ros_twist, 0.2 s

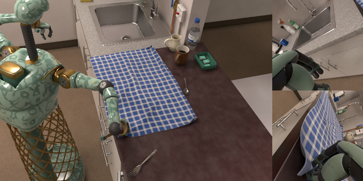R 34 -543 14, 21 -28 -94, 88 47 6, 7, tips 13 29 105, 18 51 106, 3 45 105. L 346 192 102, 0 0 -100, -98 17 0, 22, tips 13 -22 105, 18 -57 106, 4 -57 106. Camera -709 -927 1173, 63 30 -72, 47 -88 5

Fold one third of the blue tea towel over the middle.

right_twist: {linear: {x: -0.001, y: 0.001, z: 0.001}, angular: {x: 0.00, y: 0.00, z: 0.00}}
right_gripper: {position: 0.000}
right_thumb: {thumb_x: -0.001, thumb_y: 0.014, thumb_z: 0.000}
right_index: {index_x: 0.000, index_y: -0.015, index_z: 0.001}
right_middle: {middle_x: 0.000, middle_y: -0.015, middle_z: 0.001}
left_twist: {linear: {x: 0.000, y: 0.000, z: 0.000}, angular: {x: 0.00, y: 0.00, z: 0.00}}
left_gripper: {position: 0.022}
left_thumb: {thumb_x: 0.000, thumb_y: 0.000, thumb_z: 0.000}
left_index: {index_x: 0.000, index_y: 0.000, index_z: 0.000}
left_middle: {middle_x: 0.000, middle_y: 0.000, middle_z: 0.000}
